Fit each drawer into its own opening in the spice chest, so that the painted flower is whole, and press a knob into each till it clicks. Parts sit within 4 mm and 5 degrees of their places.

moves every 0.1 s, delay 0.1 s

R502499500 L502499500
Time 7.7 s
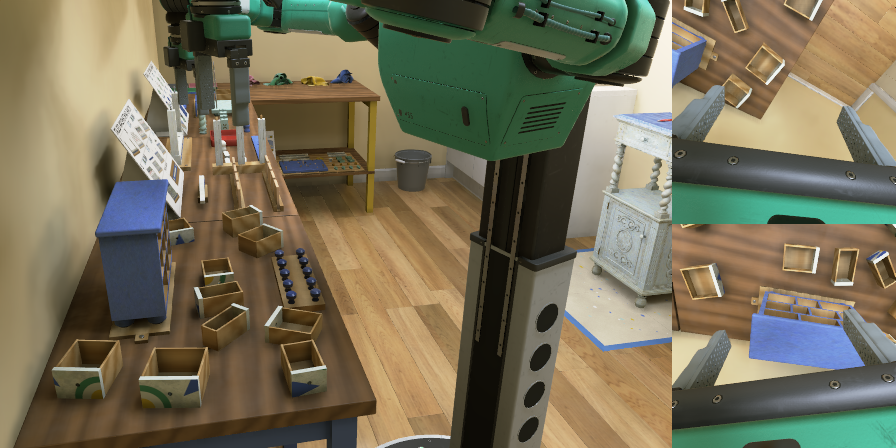C523 R427565547500600500553500415110e464521631 L461546447500600500553500415110e519500375

B500499496
B500495485
B500491470
B499487456
B499483444
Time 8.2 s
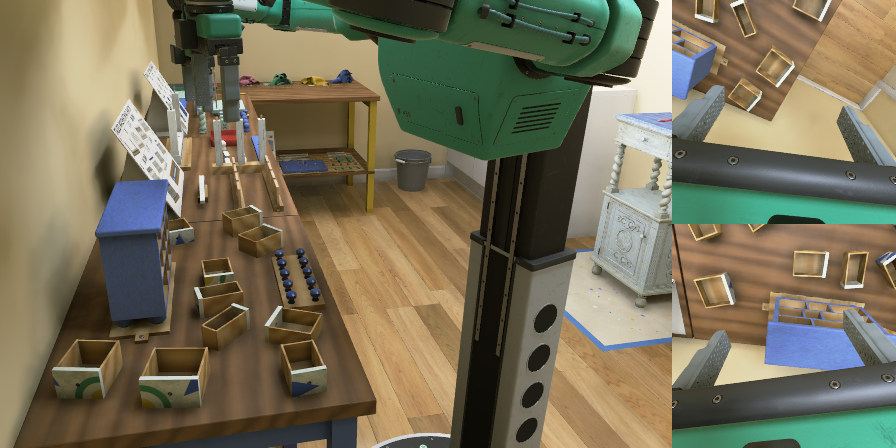C523 R428564557500600500547500412110e469520638 L456546455500600500547500412110e512500379

B499480436
B499478431
B499478429
B499479430
B498481435
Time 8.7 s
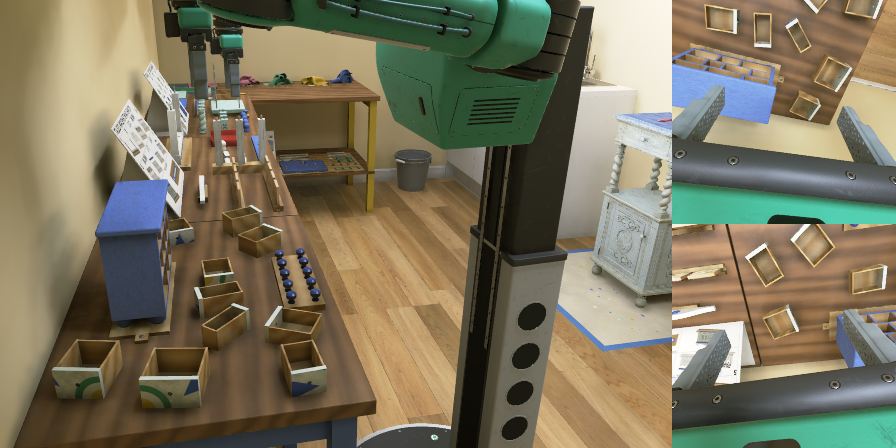C523 R441565603500600500524500403110e499520668 L442546497500600500524500403110e479500406

B499483444
B499486456
B500491470
B500496485
hold
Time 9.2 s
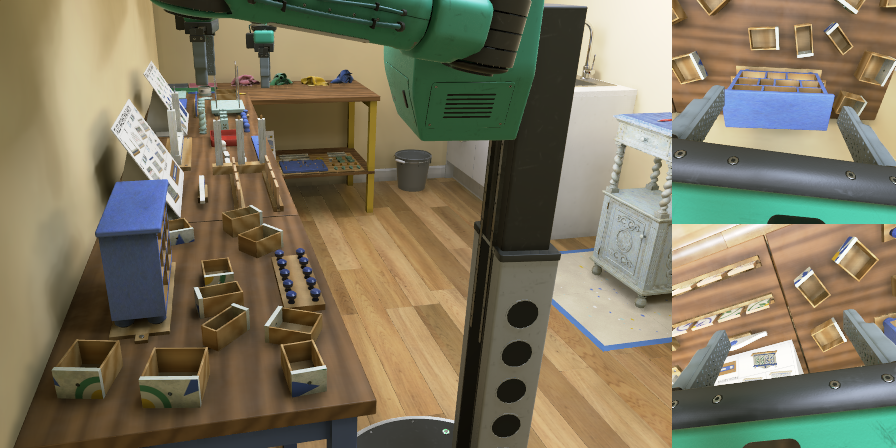C523 R456565630500600499507499400110e527521686 L439546525500600499507499400110e458500432

hold
hold
hold
L502499502
hold
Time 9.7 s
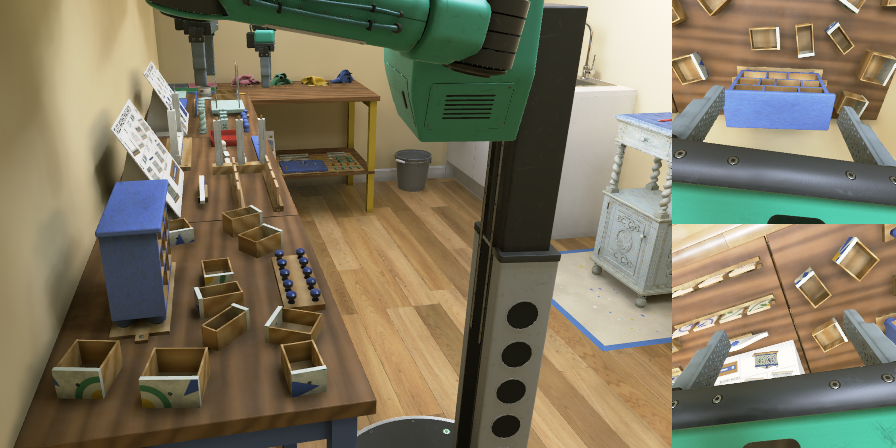C523 R456565629500600500507500400110e528520687 L439546525500600500507500400110e457500434

hold
hold
hold
R502501497499500500500
R502504494497501500500
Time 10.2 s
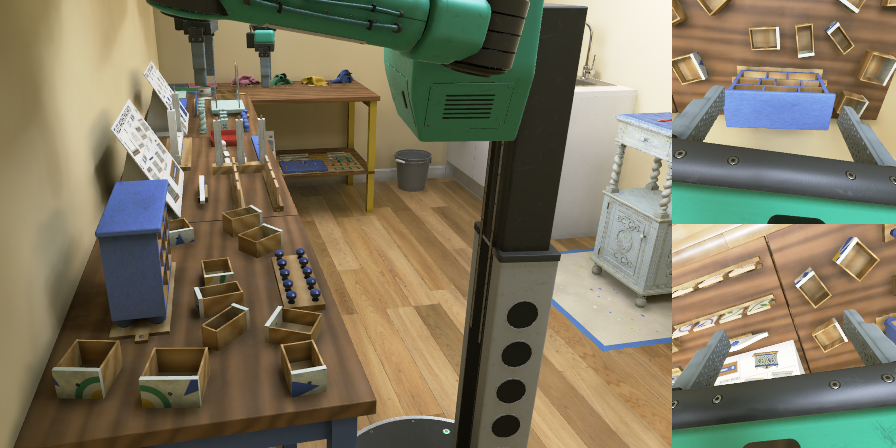C523 R455565629500600500507500400110e528521687 L439546524500600500507500400110e457500434

R502508488495503499500
R503512482492504498500
R504516476489505498500
R505518471487507497500e497502500
R506519466485509496500e496502500 L502499499
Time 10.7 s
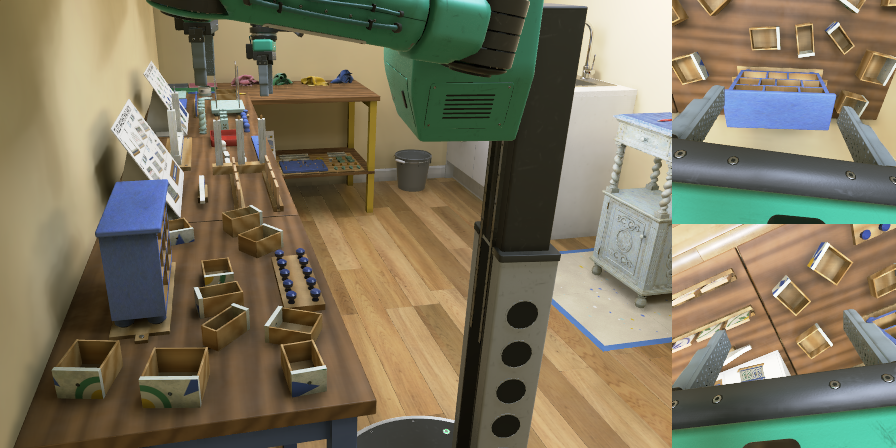C523 R456572620503599485500485401110e528522687 L439546525500600500507500400110e457500434

R507520463483511495500e496503499
R508520460481513493500e496505500
R508519458480516492500e496505499
R508518458480519490500e496505500
R508517459480521488500e496503500
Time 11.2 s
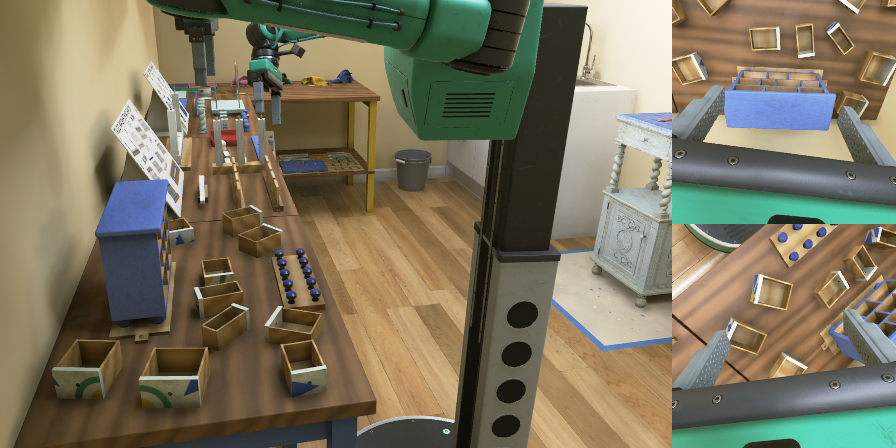C523 R460583600506588452472456415110e526523686 L439546525500600500507500400110e457500434

R506515462480524487500e497503500
R505515466481526485500e497503500
R503516471482528484500e497504500
R500516477484530483500e497503500
R498518484486531482500e497502500
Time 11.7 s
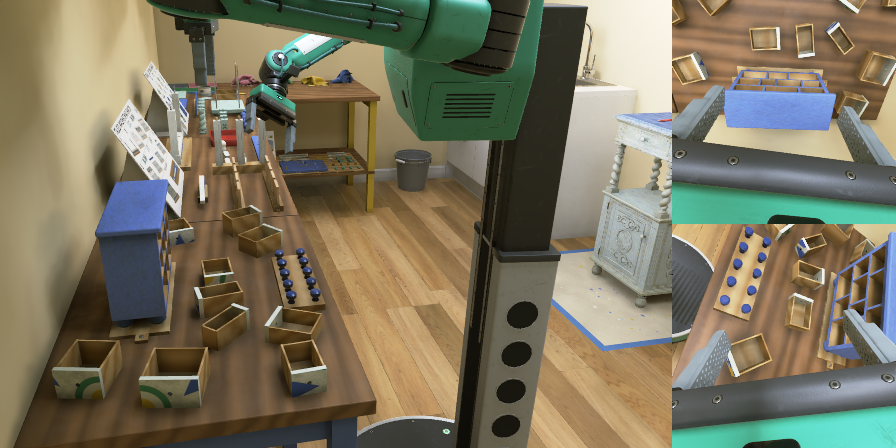C523 R461592582497565424427446458110e525525686 L439546525500600500507500400110e457500434

R498520491488531482500e497502499
R498522497490530482500e497502499
R498524502492529482500e496502500
R499526507495529483500e496501500
R501526512497527485500e497501499
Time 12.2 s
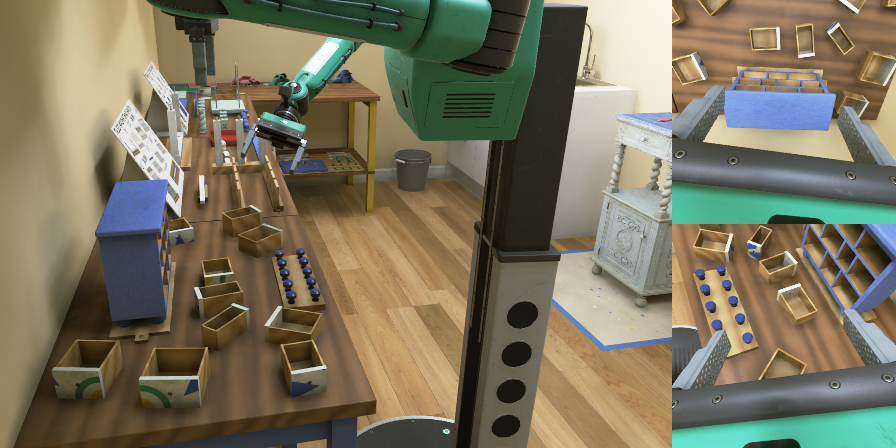C523 R460605579471554421405473516110e523525686 L439546525500600500507500400110e457500434

R504525514498524487500e498500500
R505524516499522488500
R506522516500519490500
R506519515501516492500
R506516513501513493500
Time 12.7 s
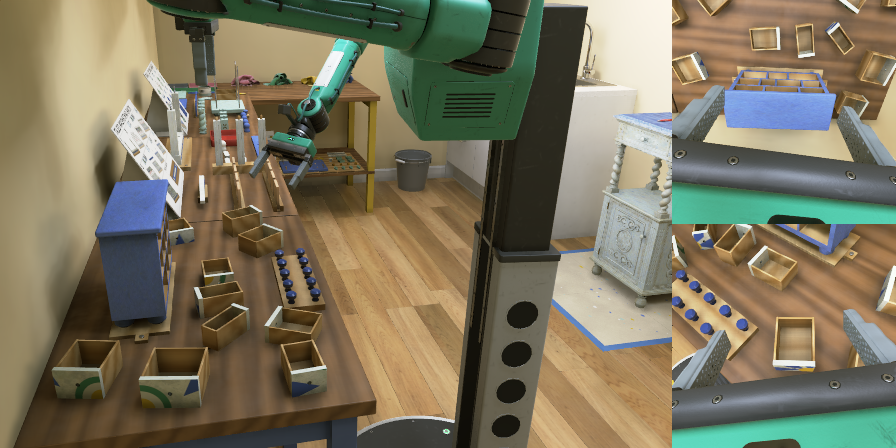C523 R461618588454561435417495555110e523526685 L439546525500600500507500400110e457500434

R505511509501509495500
R504506505501505497500
R503502502
R502500500500501500500
hold
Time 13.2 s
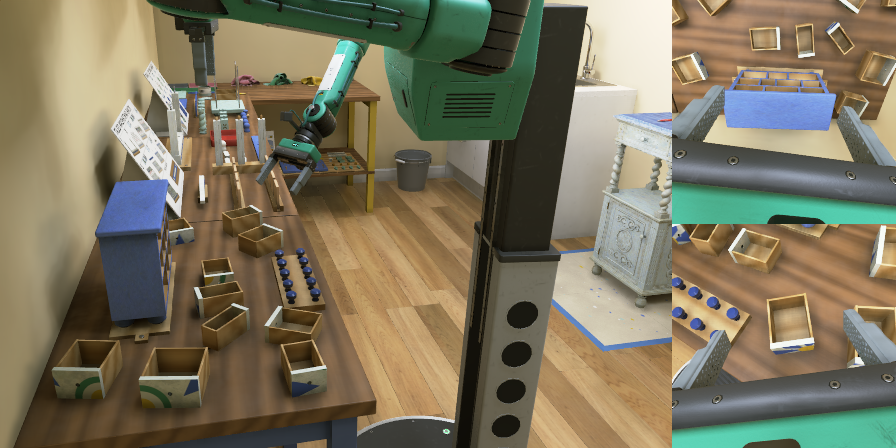C523 R463622592451564441424500564110e523526685 L439546525500600500507500400110e457500434

hold
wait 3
R502498499
hold
hold
R501502498
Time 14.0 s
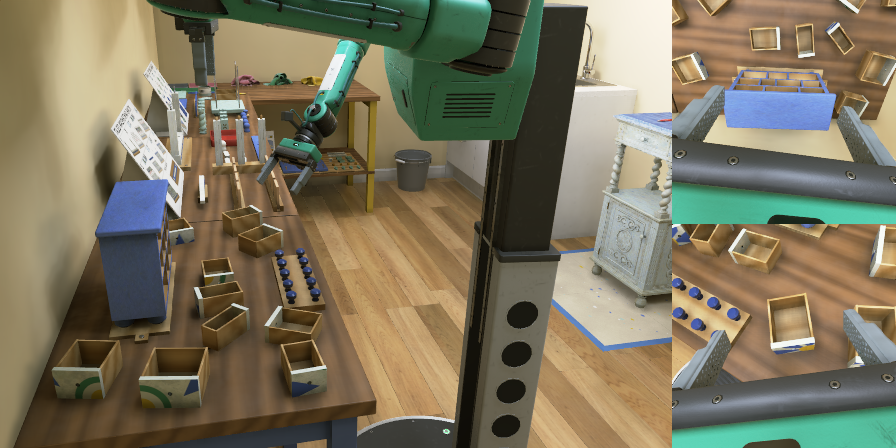C523 R463622591450564442424500565110e523526686 L439546525500600500507500400110e457500434

R500506498500500500495
R499510497
R499514497500500500491
R499519496
R498523496501500500494e480515493
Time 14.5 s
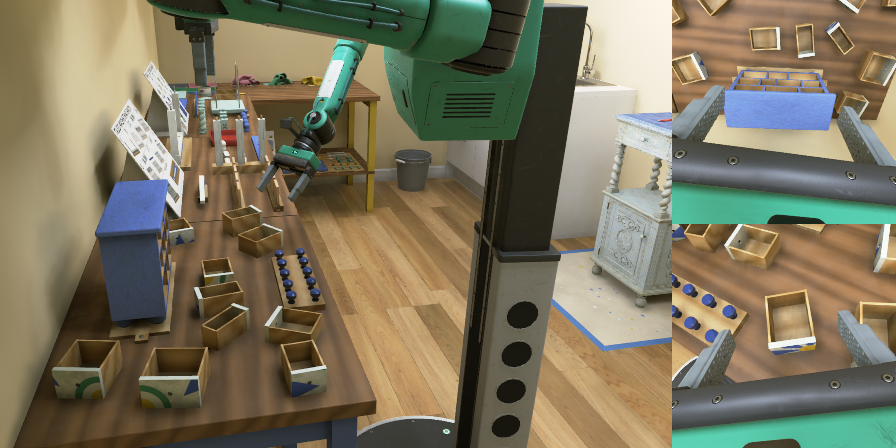C523 R462628590450564441424500565100e520529685 L439546525500600500507500400110e457500434

R497526495e478517491
R495528495500501500497
R497527495500501500500
R498524495
R498520495
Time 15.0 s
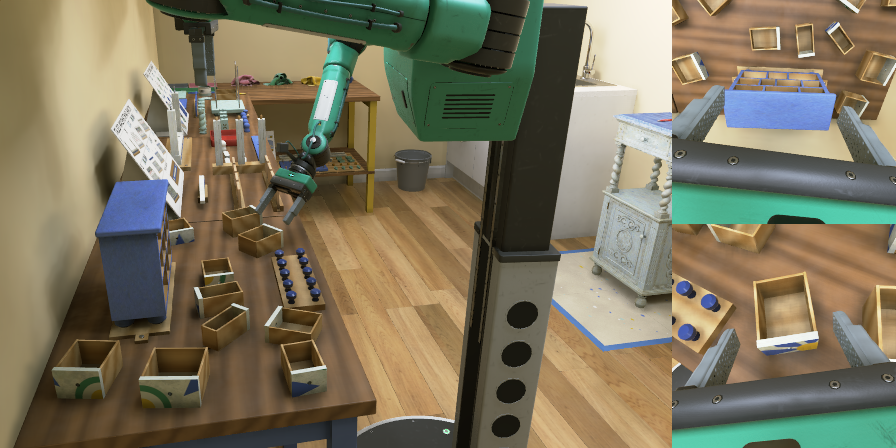C523 R460642588450564442424500565091e511539680 L439546525500600500507500400110e457500434

R498518495
R499515495
R500513497500500500503
R499510498
R500507498500500500496
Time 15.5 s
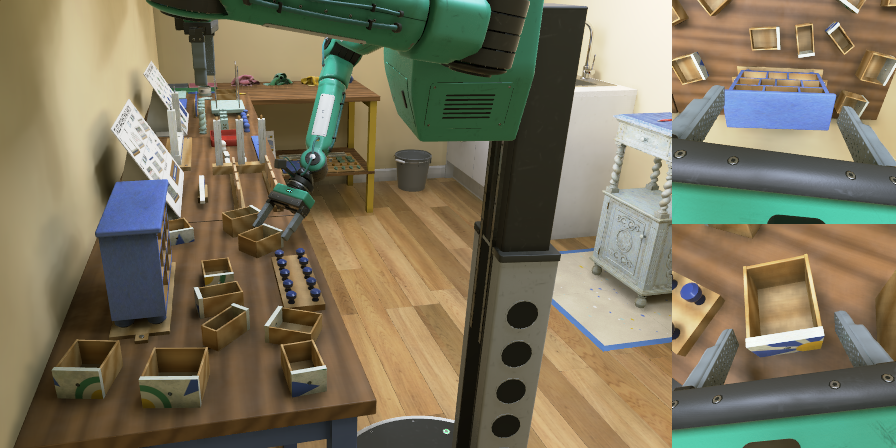C523 R458652586450564442424500565094e507546677 L439546525500600500507500400110e457500434

R500505498
R500503499
R500501499
hold
hold
R501499499501500500468
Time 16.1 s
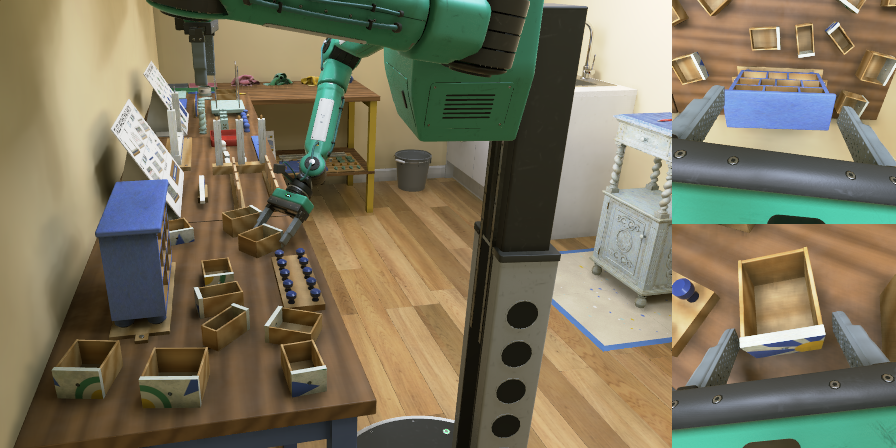C523 R458654586450564442424500565090e506549675 L439546525500600500507500400110e457500434

hold
hold
hold
hold
hold
R501496499
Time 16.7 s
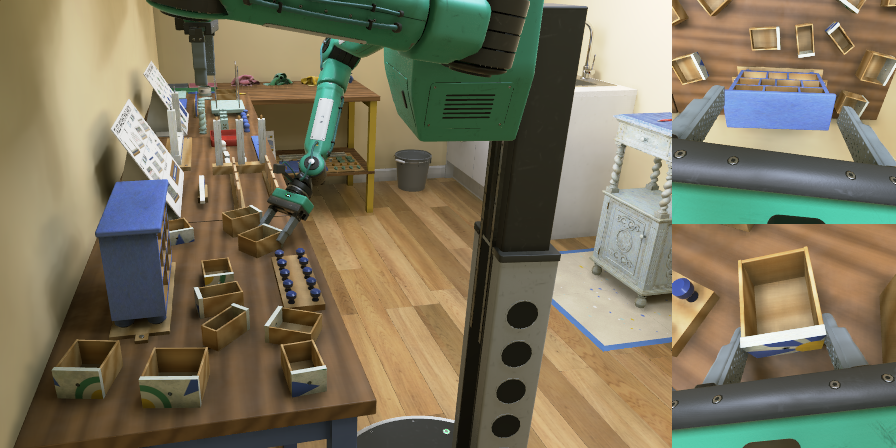C523 R458654586450565442424500565068e505549675 L439546525500600500507500400110e457500434

R501494499
R501490498
R501486498
R500481495
R499476491
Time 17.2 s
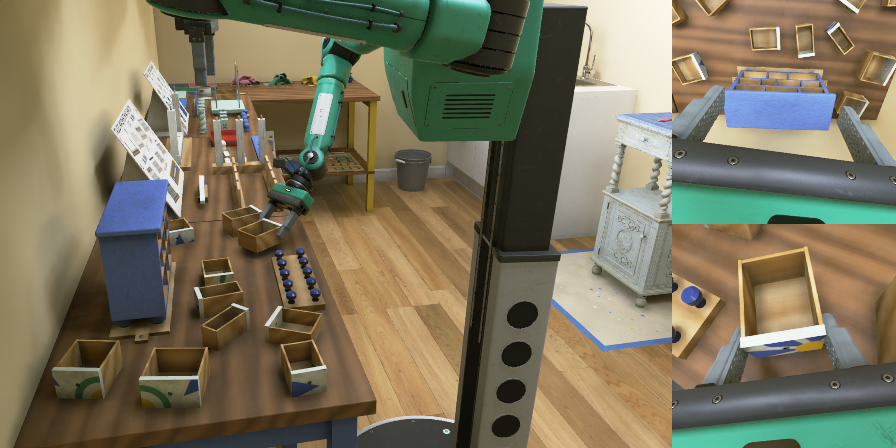C523 R458649585450565442424500565068e506546676 L439546525500600500507500400110e457500434

R499474487500501500500
R498474482499502500500e486488497
R497476476499503501500e480493493
R495478472500505501500e476499488
R493482468500508500500
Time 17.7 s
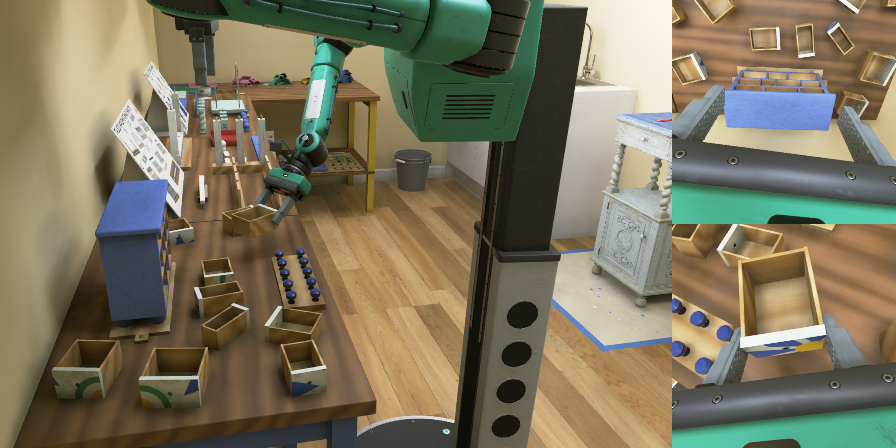C523 R456637576448564444427500568068e500540676 L439546525500600500507500400110e457500434

R492486465500509500500
R491491462500511500500
R491494460500512500500
R492494460500512500500
R491493460500512501500
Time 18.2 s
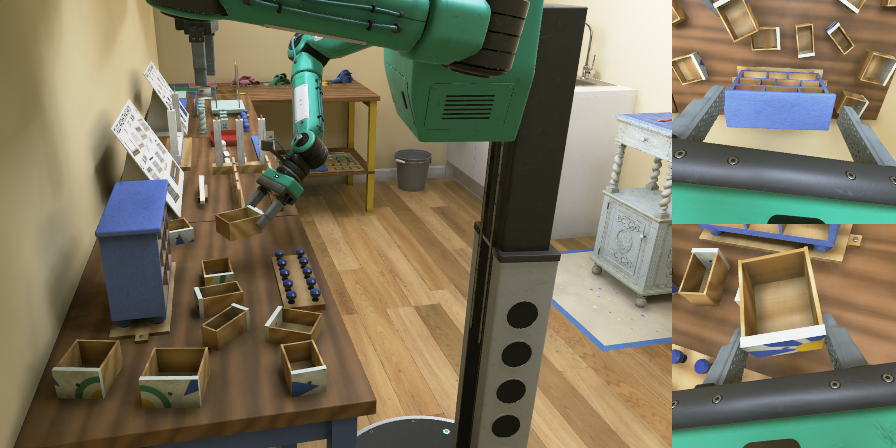C523 R451631557438565455442500581068e483547663 L439546525500600500507500400110e457500434

R491493461500513501500
R492494461500513500500e472523453
R492495461500513500500e475521452
R492496461500512500500e480522452
R491496463500511501500e485520454
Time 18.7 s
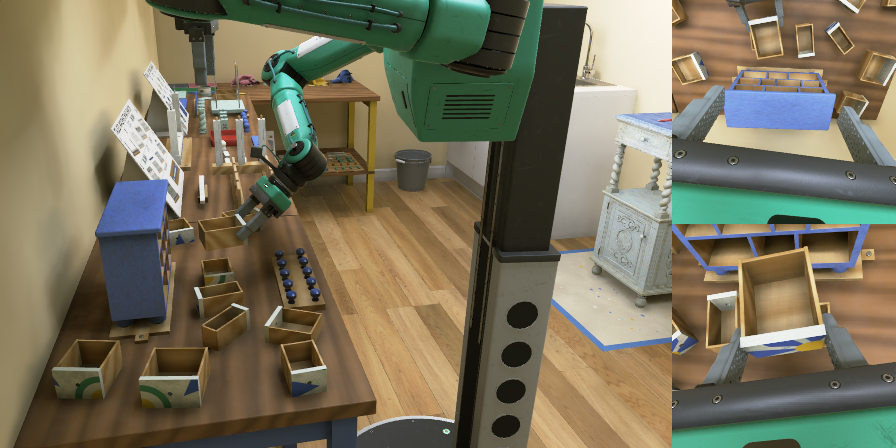C523 R445629536429564471463500593068e468560640 L439546525500600500507500400110e457500434

R491497467500510501500e488516458
R490497473499508500500
R489498478499506500500
R489499485500505500500
R489499490
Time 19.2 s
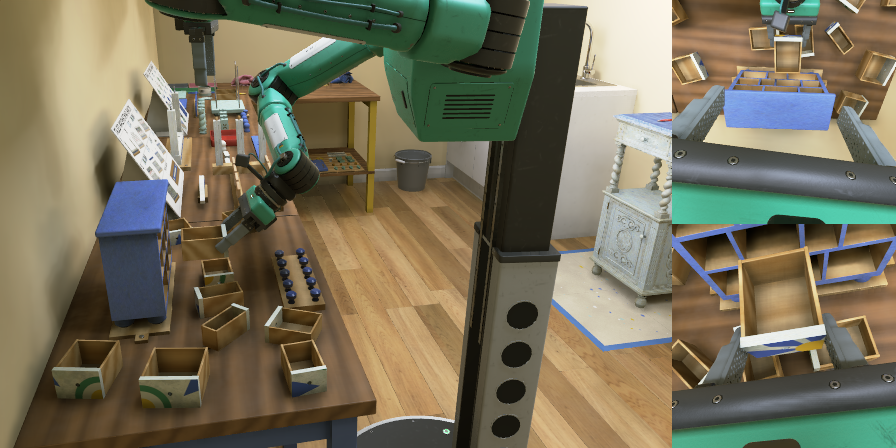C523 R439628521425564482478501597068e462568619 L439546524500600500507500400110e457500434

R491499494500501501500
R493500497
R495500499
R497499499
hold
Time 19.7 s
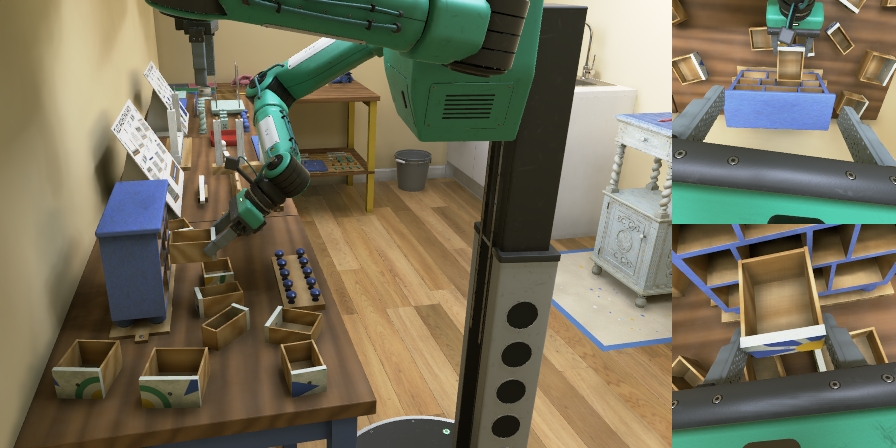C523 R434628518425564484480500598068e461568615 L439546524500600500507500400110e457500434

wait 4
R501500501
hold
hold
hold
R500499500
R499498500
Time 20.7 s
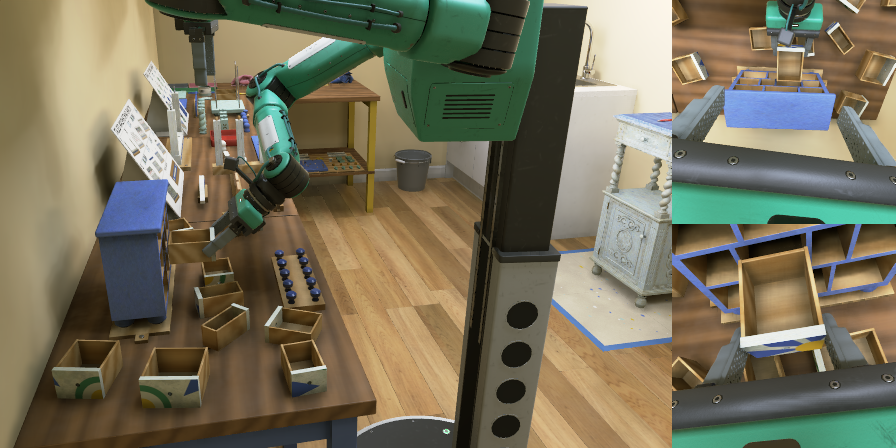C523 R434628519425564484480500598068e461568615 L439546524500600500507500400110e457500434

R498498499
R497498499501500499500
R497498499
R496498499
R497499499
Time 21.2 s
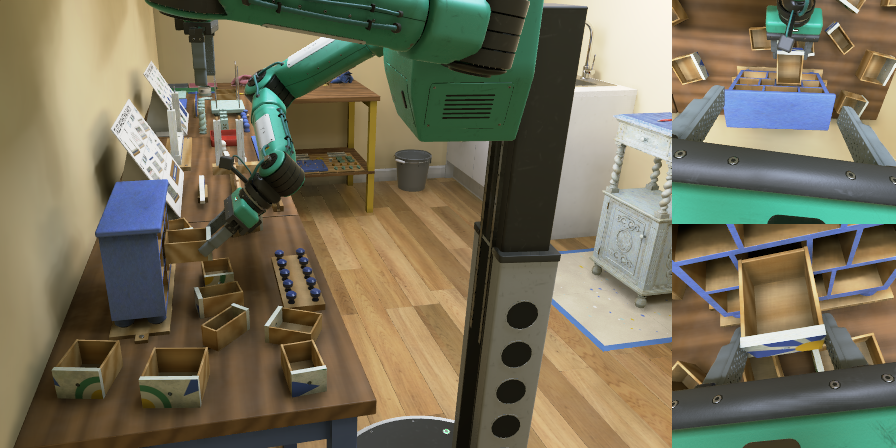C523 R432628518425565485480500598068e460567615 L439546524500600500507500400110e457500434

R497499498
R496499499
R495499499
R496499499
R496499499
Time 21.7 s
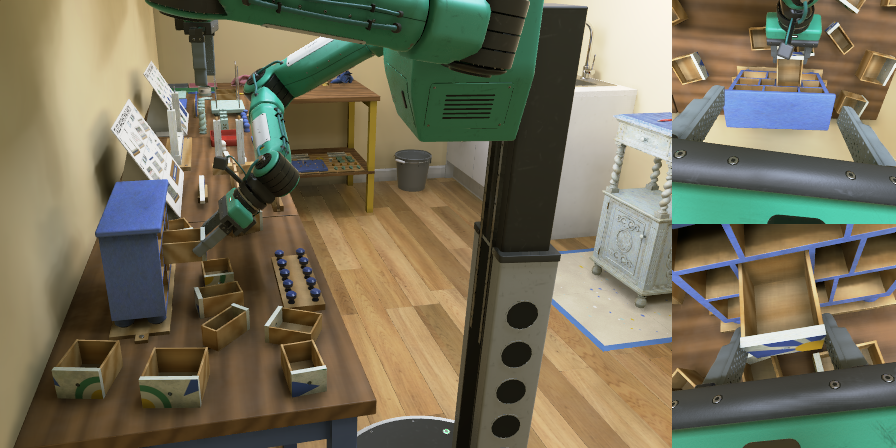C523 R429628518425565484479500598068e459567615 L439546524500600500507500400110e457500434

R496499499
R496499499
R496499499
R496499499
R496499499
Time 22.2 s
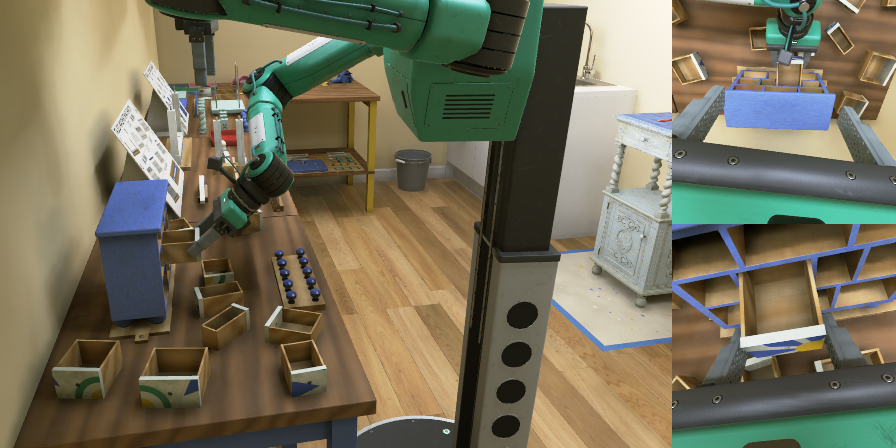C523 R426628517425565484479500598068e459566614 L439546524500600500507500400110e457500434

R496499499
R496499499
R496499499
R496499499
R496499499
